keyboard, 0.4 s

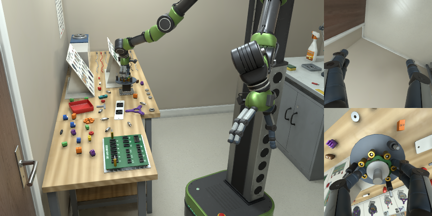R -237 736 2017, 0 100 1, -25 1 -97, 52, tips 0 -33 145, 12 36 147, -12 37 147. L 263 469 764, -15 88 -46, 87 33 35, 126, tips 0 75 145, 12 -74 147, -12 -74 147. Base. Camera 1654, 0 43 90, 100 -1 0

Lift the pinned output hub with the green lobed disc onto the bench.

R> x28
